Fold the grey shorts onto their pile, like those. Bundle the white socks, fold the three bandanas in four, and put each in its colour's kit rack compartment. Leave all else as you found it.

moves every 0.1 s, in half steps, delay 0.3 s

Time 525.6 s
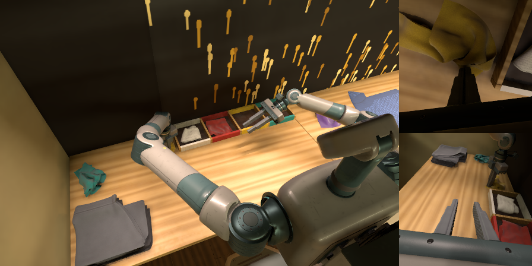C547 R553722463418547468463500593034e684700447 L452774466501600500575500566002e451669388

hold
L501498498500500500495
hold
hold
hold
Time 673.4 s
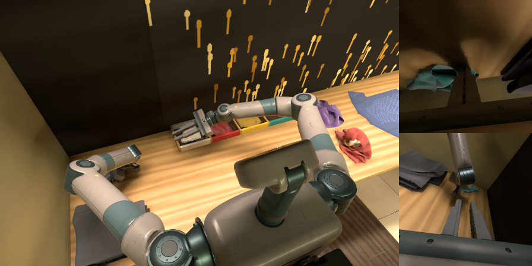C547 R464719449408532476466470589019e606673446 L368772413428564474533499406002e399677364

R504466538490528524500e519562484
R510478540490528520500e522558483
R516490541490528515500e523556481
R519502540490528509500e523552481
R524512536490526504500e523550481
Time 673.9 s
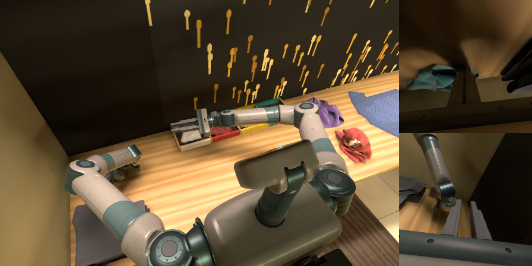C547 R463710455401510490488471595019e611683443 L368772413428564474533499406002e399677364

R527522530489524500500e523550479
R530530523488520497500
R529534514490516494500
R530538506488512491500
R530540499488508491500e521534480
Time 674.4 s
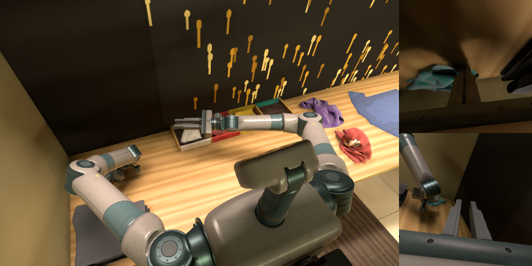C547 R467712463400506507506478597019e616694440 L368772413428564474533499406002e399677364

R530542490487504490500e521534480
R529542481487502490500e522534478
R531540471488498491500e522532478
R528534464490494492500e521526480
R525528458490492492500e520522482
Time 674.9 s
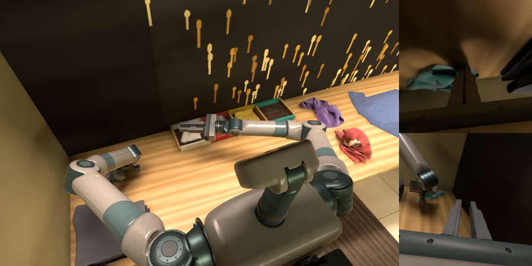C547 R472719464402512514512485598019e621702435 L368772413428564474533499406002e399677364

R522524455490490494500e517520483
R521516452491488496500e517520483
R521512452492488499500e516520483
R521504452494486500500e516522483
R519502454493486501500e514522482
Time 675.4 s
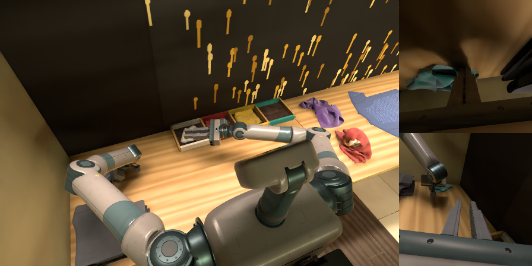C547 R477726458402518509507492599019e626708431 L368772413428564474533499406002e399677364

R519500454493486501500e511524483
R515494457494488504500e511522483
R516494461496488505500e509522484
R514490465496490505500e506520485
R513490468496490505500e505518487
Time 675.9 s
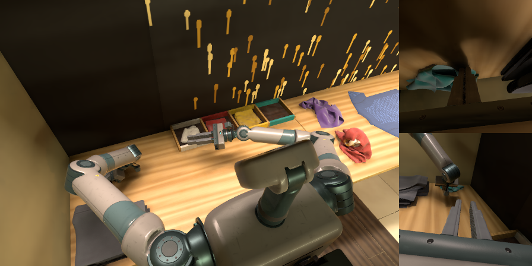C547 R481728449402519499498497600019e630711428 L368772413428564474533499406002e399677364

R511490472498492506500e504516489
R510490476499492504500
R507492481499494504500
R506492485
R504494489499496502500
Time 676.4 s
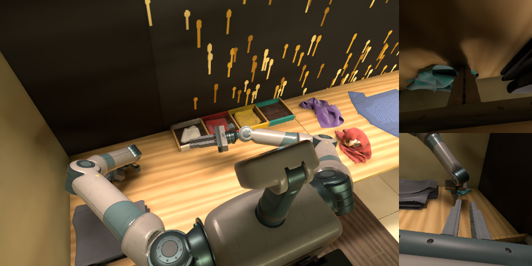C547 R484727443401515492492499600019e632713425 L368772413428564474533499406002e399677364

hold
hold
hold
L501498498500500500505
hold
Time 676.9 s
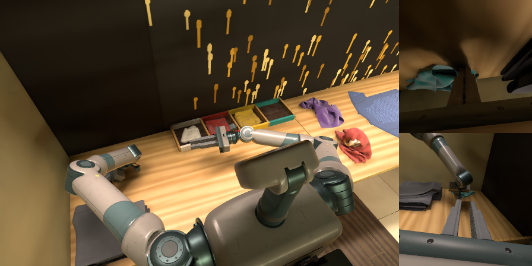C547 R485726441402514489489500599019e633715424 L368772413428564474533499406002e399677364

hold
hold
L501498498502500501495
hold
hold
L501498498500500500500
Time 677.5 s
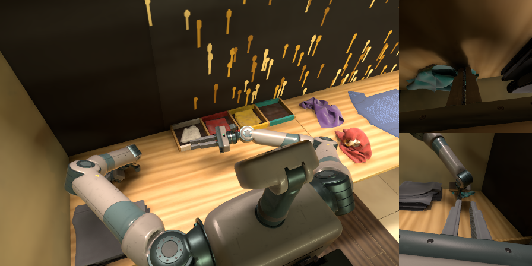C547 R485726441402514489489500599019e633715424 L368772413428564474533499406004e399677364

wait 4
L506492500501500498500
L512484503500502496500
L519472507499502493500
L525462512500504489500
L529452514502508486500
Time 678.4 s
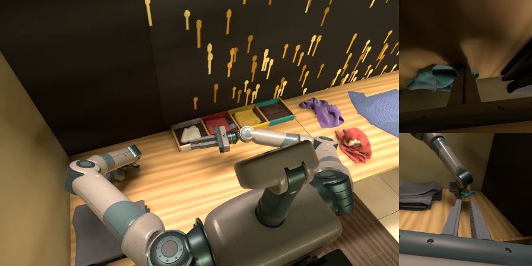C547 R485726441402514489489500599019e633715424 L368772413428564474533499406002e399677364

L533444515500514483500
L533438515501518481500
L530434516500520478500
L528432516502520479500
L524432514502520479500
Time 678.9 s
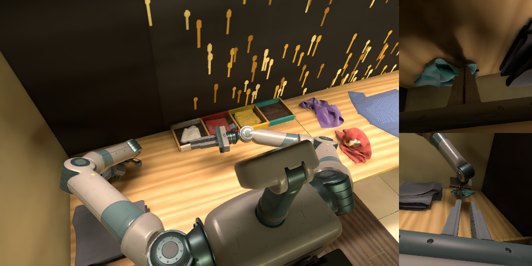C547 R485726441402514489489500599019e633715424 L373765415432569477529497404002e396671362

L523434513501518481500
L517438511500516483500
L513448510500514485500
L508460507500510489500
L505474504500508494500
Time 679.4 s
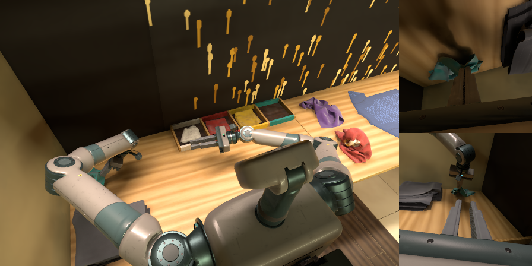C547 R485726441402514489489500599019e633715424 L378752419439578487515495401002e391661356

hold
L503494499501502498500
hold
hold
L501498498
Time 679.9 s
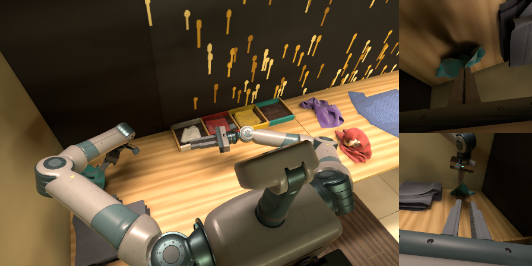C547 R485726441402514489489500599019e633715424 L380745420444583491508494400002e389657353

hold
L501496498
L504488500500504500500
L510480502501508498500e503482503
L515466506501514498500e501474498
L520454508501518496500e499468493
L524440510500524496500e493472484
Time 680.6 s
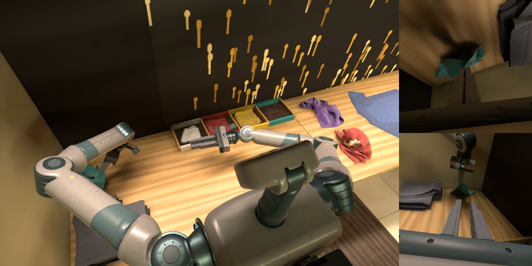C547 R485726441402514489489500599019e633715424 L380745421445583491507494400002e389657352

L529434509500526494500e492470482
L532430513500528494500e494466483
L535430514500530494500e496462483
L537432515502530494500
L538434513502530494500
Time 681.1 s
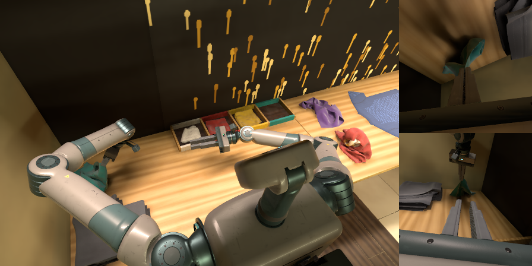C547 R485726441402514489489500599019e633715424 L384736422446584498495495400002e388651349

L538434513502530494500
L538436513500530496500
L538436513500530496500
L540438512500530496500
L541436510500530496500
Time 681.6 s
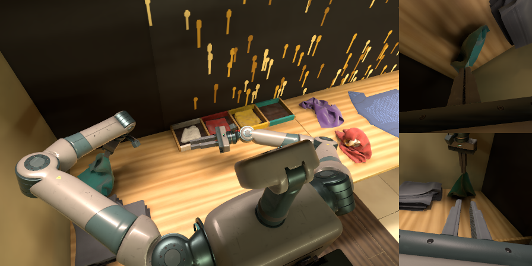C547 R485726441402514489489500599019e633715423 L391723425450586510474496403002e386644345

L544436509499530497500
L546436510499530497500e507464494
L548438510499530497500
L548440510499530497500
L549440511500530496500
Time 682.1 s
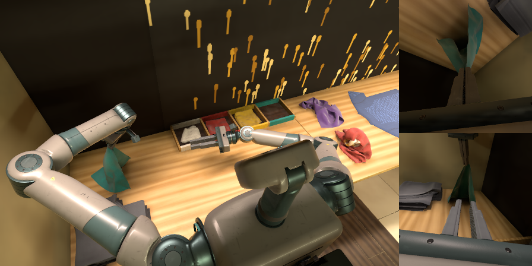C547 R485726441402514489489500599019e633715424 L398711428456588519455497411002e386638342

L551440512500532496500
L555440513500532496500
L558438512499532497500
L559436513499530497500
L562434512501530498500
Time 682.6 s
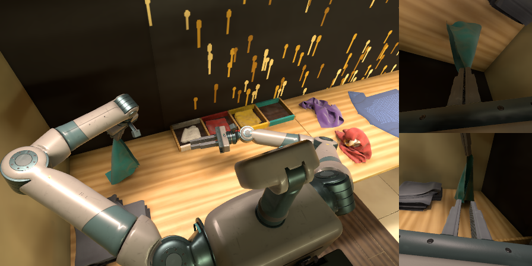C547 R485726441402514489489500599019e633715424 L408699431462588527438498422002e387632341

L566434513501530498500
L571436511501530498500
L575436513501530498500e522466515
L579434512501530498500
L584434512501530498500
